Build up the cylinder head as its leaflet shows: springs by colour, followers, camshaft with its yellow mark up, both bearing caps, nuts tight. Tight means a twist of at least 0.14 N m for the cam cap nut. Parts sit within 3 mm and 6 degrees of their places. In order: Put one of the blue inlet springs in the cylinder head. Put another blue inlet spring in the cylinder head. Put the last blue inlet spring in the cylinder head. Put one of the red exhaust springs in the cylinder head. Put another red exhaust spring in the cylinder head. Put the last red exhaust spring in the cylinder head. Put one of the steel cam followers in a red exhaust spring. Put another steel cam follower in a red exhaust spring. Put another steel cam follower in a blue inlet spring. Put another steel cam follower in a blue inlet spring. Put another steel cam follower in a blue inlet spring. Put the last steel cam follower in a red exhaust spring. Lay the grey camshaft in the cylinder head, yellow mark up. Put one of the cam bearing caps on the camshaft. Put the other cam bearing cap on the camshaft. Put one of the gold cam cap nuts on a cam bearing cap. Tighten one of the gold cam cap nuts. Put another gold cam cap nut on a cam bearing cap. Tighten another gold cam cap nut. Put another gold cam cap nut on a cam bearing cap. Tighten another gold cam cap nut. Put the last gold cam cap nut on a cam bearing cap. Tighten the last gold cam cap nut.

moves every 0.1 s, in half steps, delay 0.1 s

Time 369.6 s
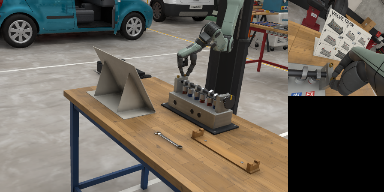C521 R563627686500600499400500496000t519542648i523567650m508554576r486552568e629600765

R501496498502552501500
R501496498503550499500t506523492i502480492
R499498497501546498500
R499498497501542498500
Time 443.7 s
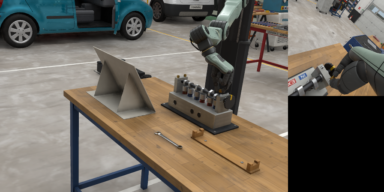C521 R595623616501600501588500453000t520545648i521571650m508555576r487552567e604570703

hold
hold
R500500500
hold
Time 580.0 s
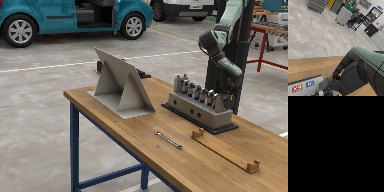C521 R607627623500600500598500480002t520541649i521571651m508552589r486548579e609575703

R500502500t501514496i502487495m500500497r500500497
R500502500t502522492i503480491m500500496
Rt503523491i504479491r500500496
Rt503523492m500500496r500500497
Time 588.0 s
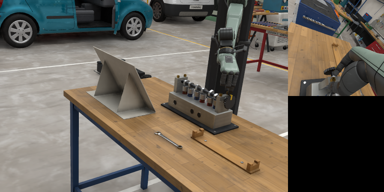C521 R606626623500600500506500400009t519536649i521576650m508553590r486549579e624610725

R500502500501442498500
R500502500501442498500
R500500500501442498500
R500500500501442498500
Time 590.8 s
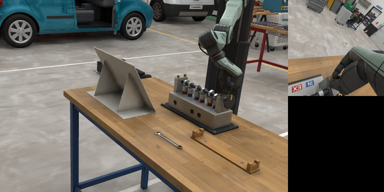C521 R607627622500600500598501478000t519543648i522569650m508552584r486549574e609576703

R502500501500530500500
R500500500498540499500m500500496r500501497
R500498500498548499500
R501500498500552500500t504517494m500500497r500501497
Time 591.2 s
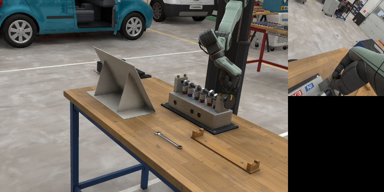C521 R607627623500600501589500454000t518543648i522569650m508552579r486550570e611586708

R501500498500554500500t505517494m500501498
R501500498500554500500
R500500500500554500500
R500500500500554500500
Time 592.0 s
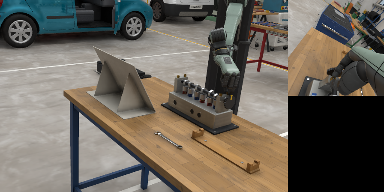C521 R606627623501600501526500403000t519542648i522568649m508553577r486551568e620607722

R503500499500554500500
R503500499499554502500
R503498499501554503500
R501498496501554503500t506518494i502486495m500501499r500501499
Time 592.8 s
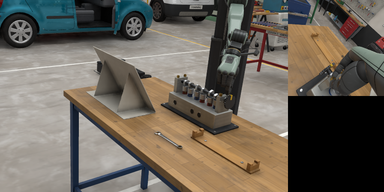C521 R606627624501600499445500416000t519542648i522568649m508554576r486552567e632612725

R503498497502554501500
R503498497501554503500
R501498496501554503500
R501498496502554501500
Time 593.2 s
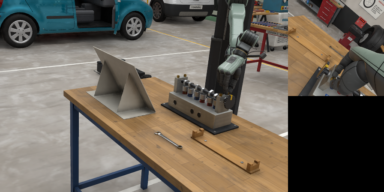C521 R606627624501600499416500445000t519542648i522568650m508554576r486552567e637609721

R501498496502554501500
R501498496502554501500
R501498496502554501500t507518494
R501498496502554501500
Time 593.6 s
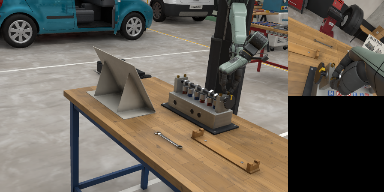C521 R606627624501600499401501484000t519543648i522569650m508554576r486552567e640603714

R501498496502550501500
R501498496502544501500
R501498496502534501500
R501500496502524501500
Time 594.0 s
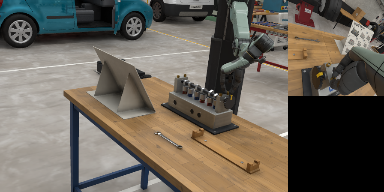C521 R607627624500600499402501520000t519543648i522569650m508554576r486552567e642593706

R501498496500514500500
hold
hold
Rt505513496i501488496
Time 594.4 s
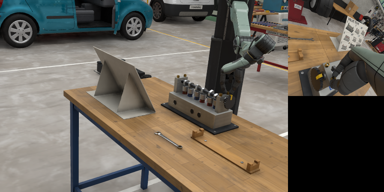C521 R607627624500600499404500528000t520543648i522569650m508554576r486552567e642589703

Rt502504499i500496499
Rt500499500i501500500
Ri501500500
R499500497t500499500i500500499
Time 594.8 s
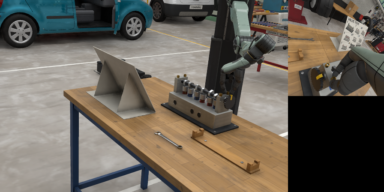C521 R607627624500600499404500528002t519541648i522571650m508554576r486552567e642589703

Ri500501500
Rt501497500i500503500
Rt501496500i500504500
Rt500497500i499502500m500500501r500499501
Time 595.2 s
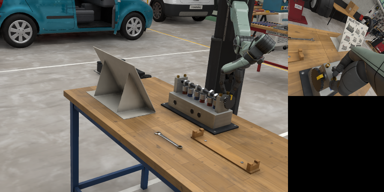C521 R607627624500600499404501528005t520539648i522573650m508554576r486552567e641589703

Ri499501500m500498505r500498506
R500500500502498501500i499501500m500497506r500497509
R500500500502490501500m500499509r500497508
R500498500500480500500t500499500r500499506
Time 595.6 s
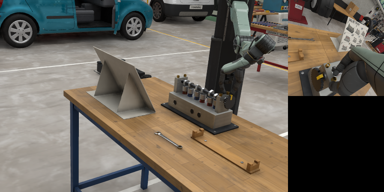C521 R607627624500600500404500526007t519537648i521575650m508552581r486549574e641589703

R500498500498468499500m500501505r500500504
R500498500500456500500
R499498502500448500500m500500503
R499498502500444500500
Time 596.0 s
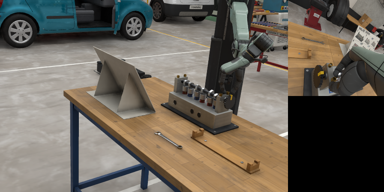C521 R607627624500600500400500499008t519536648i521576650m508552587r486548579e642596708

R500498500500444500500
R498498499498442499500
R498498499498442499500
R500500500500442500500
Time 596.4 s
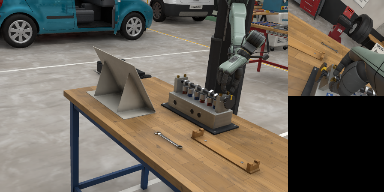C521 R606626623500600500410500456008t519536648i521576650m508552589r486548579e639605716

R498500499500442500500
R498500499498442499500
R498500499499442497500
R500500500501442498500
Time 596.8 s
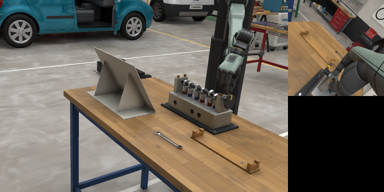C521 R606626623500600500438500421008t519536648i521576650m508552589r486548579e635610723

R500500500500442500500
R500500500499442497500
R500500500499444497500
R500500500501442498500
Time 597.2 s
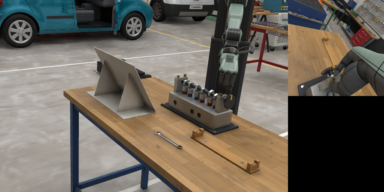C521 R606626623500600500478500402008t519536648i521576650m508552589r486548579e629612725

R500500500501442498500
R498500499501442498500
R500502500501442498500
R500502500501442498500
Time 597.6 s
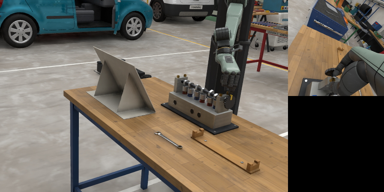C521 R606626623499600500523500403008t519536648i521576650m508552589r486548579e622608723

R498502499501442498500
R500502500501442498500
R500500500501442498500
R500500500501442498500
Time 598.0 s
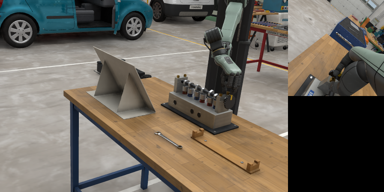C521 R607627622500600500563500422008t519536648i521576650m508552589r486548579e616601718

R500500500501442498500
R500502500500444500500
R500500500500448500500
R500500500500454500500
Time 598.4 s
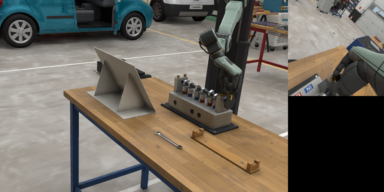C521 R607627622500600500590500456008t519536648i521576650m508552589r486548579e611588710

R500500500500464500500
R501500503502474501500
R501498503500486500500
R502498501500496500500
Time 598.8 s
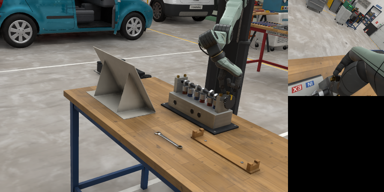C521 R607627622500600501598500480008t519536648i521576650m508552589r486548579e609576703

R500500500
hold
Rt500501500i500499500
R500502500t500504500i500496500
R500504500i500496500
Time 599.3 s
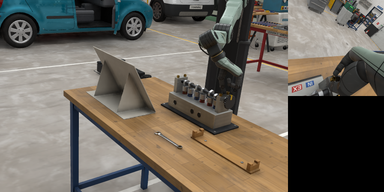C521 R607627622500600501598500480008t519537648i521575650m508552589r486548579e609575703

Rt500504500i500495500
Rt500504500i501495500
Rt500504500i501495500
Rt500503499i501496499
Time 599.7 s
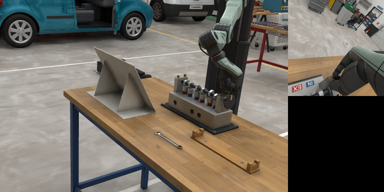C521 R607627622500600501598500480002t520541649i521571651m508552589r486548579e609575703

Rt501509497i502490496m500500497r500501498
Rt502516494i503484493m500499496r500500496
Rt502517494i503482493m500500496
R500500500500502500500m500500496r500500497
R500500500500510500500m500500496r500500497
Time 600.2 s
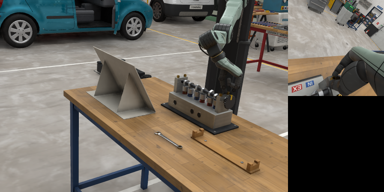C521 R607627622500600501598500480000t520542648i522571650m508552585r486548576e609575703

R500500500500518500500m500500496r500500497
R500500500500530500500m500500496r500501497
R498500499499540502500m500500496r500501497
R498500499499548502500
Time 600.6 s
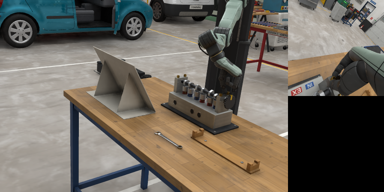C521 R607627622501600501594500466000t519542648i522570650m508552580r486549572e610582706

R500500500500552500500m500501497r500501497
R499498502500554500500
R500498500500554500500
R500500500500554500500t504516495m500501499r500501499
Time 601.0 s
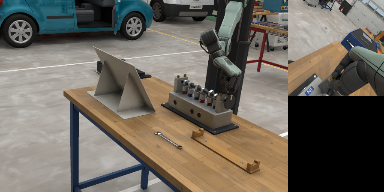C521 R606627622501600501574500433000t519542648i522569650m508553576r486550569e613595714

R500498500499554502500
R500498500499554502500
R502500501500554500500
R502500501500554500500
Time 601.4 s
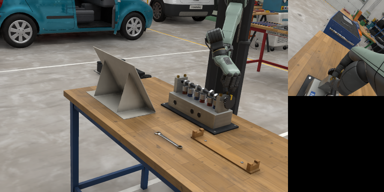C521 R606627623501600500541500409000t519542648i522568650m508554576r486551568e618605721

R503500499500554500500
R503500499501554503500
R503500499501554503500
R503500499500554500500t505518495i502485495
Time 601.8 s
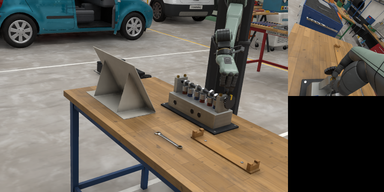C521 R606627623501600500500500400000t519542648i522568650m508554576r486551568e625610725

R503500499500554500500
R503500499501554503500
R503500499501554503500
R503500497502554501500
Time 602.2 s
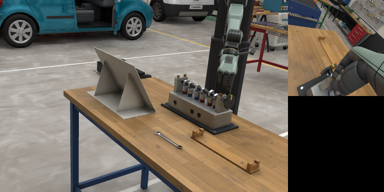C521 R606627623501600499460500408000t518541649i522568650m508554575r486551568e631612726

R503500497502554501500t507518494
R503500497502554501500
R503502497502554501500
R503502497502554501500
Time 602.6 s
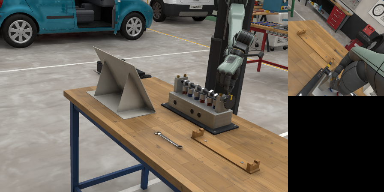C521 R606627624501600499426500433000t519541649i522568650m508554575r486551568e636611723

R503502497504554501500
R501500496504556501500
R501500496502556501500
R501500496502554501500
